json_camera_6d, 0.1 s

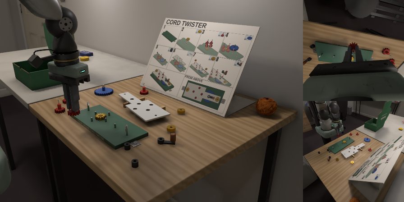R -220 11 774, 2 92 38, -83 -20 53, 11. Camera 383, -2 -92 -38
{"arm": {"position": [-0.220, 0.011, 0.774], "rotation": [-0.564, 0.325, -0.759, -0.826, -0.203, 0.526], "gripper": 0.011}}

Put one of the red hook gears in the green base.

{"arm": {"position": [-0.215, 0.011, 0.779], "rotation": [-0.571, 0.324, -0.754, -0.821, -0.206, 0.533], "gripper": 0.000}}
